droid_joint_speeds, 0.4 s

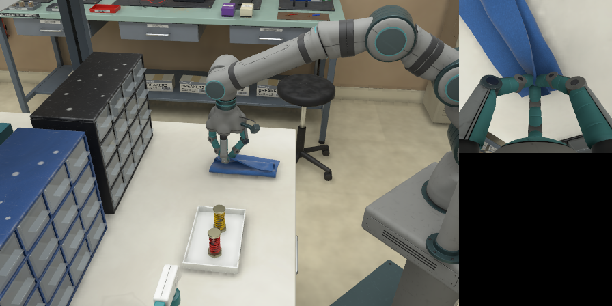R joints -38 29 20 68 0 62 -36, 566 346 34, 0 0 -100, 27 96 0, 4, tips 0 -14 175, 9 5 174, -11 5 174. Camera -307 1006 818, 65 -50 -57, -61 -79 -1

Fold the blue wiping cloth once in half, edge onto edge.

[0.05, -0.01, -0.06, -0.05, 0.17, 0.15, -0.12, 1.00, 0.000, 0.003, 0.000, -0.004, -0.003, 0.000, 0.006, -0.002, -0.002]
